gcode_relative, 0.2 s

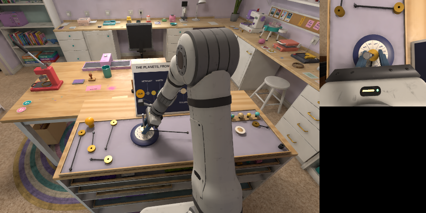R 505 163 57, -3 50 -86, 100 6 0, 34. Base. Camera 6 141 658, 73 -8 -67, -11 -99 0

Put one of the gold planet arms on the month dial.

G91 G1 X0.0 Y0.0 Z-1.2 A0.0 B0.0 C0.0 S0.0
